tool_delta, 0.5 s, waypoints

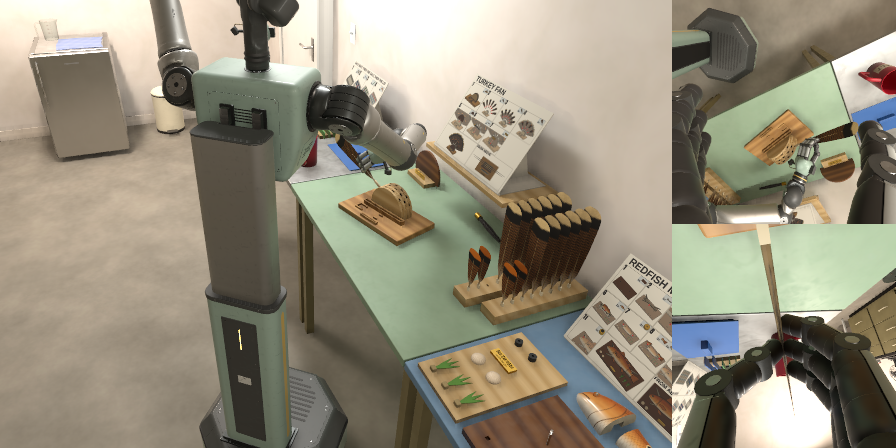R 127 980 1950, -51 71 48, -76 -13 -63, 0, tips 0 -9 145, 23 5 146, 0 6 147, -23 8 146. L -249 557 1853, 0 100 -1, 17 0 99, 126, tips 0 76 145, 23 -74 147, 0 -74 147, -23 -74 147. Base. Camera 1120, 1 54 84, 100 -1 0

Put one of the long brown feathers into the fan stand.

R510499496t500508497i500497499m500491496r500496499 L500500500 B500500500
